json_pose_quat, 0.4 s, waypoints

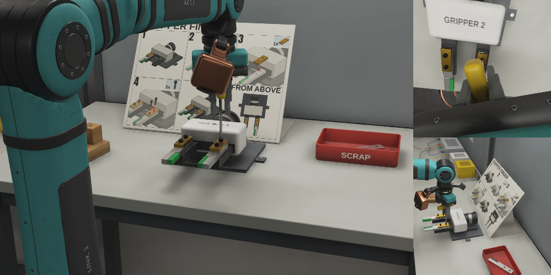R 563 -93 149, 0 -1 -100, 28 -96 1, 17. Base. Camera -666 -395 536, 91 25 -34, 26 -97 -2
{"arm": {"position": [0.563, -0.093, 0.149], "rotation": [0.004, 0.990, 0.141, -0.003], "gripper": 0.017}, "base": [0.000, 0.000, 0.000]}

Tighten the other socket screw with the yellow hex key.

{"arm": {"position": [0.562, -0.094, 0.156], "rotation": [0.001, 1.000, 0.011, 0.000], "gripper": 0.000}}
